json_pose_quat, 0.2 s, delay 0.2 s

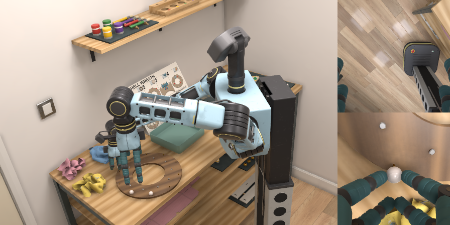R 614 -234 57, 14 2 -99, -20 98 0, 14, tips 18 -15 131, 19 16 131, -19 8 131, -19 -6 131. L 452 357 524, 0 0 -100, 0 -100 0, 112, tips 19 66 131, 19 -66 131, -19 -66 131, -19 66 131. Base. Camera 344 1248 1242, -2 -85 -53, -99 8 -10
{"right": {"position": [0.614, -0.234, 0.057], "rotation": [0.070, -0.101, 0.992, 0.005], "gripper": 0.014, "thumb": [0.018, -0.015, 0.131], "index": [0.019, 0.016, 0.131], "middle": [-0.019, 0.008, 0.131], "ring": [-0.019, -0.006, 0.131]}, "left": {"position": [0.452, 0.357, 0.524], "rotation": [0.001, 1.000, 0.000, -0.001], "gripper": 0.112, "thumb": [0.019, 0.066, 0.131], "index": [0.019, -0.066, 0.131], "middle": [-0.019, -0.066, 0.131], "ring": [-0.019, 0.066, 0.131]}, "base": [0.000, 0.000, 0.000]}

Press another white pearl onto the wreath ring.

{"right": {"position": [0.617, -0.233, 0.048], "gripper": 0.000, "thumb": [0.018, -0.012, 0.131], "index": [0.019, 0.012, 0.130], "middle": [-0.019, 0.005, 0.130], "ring": [-0.019, -0.003, 0.130]}}
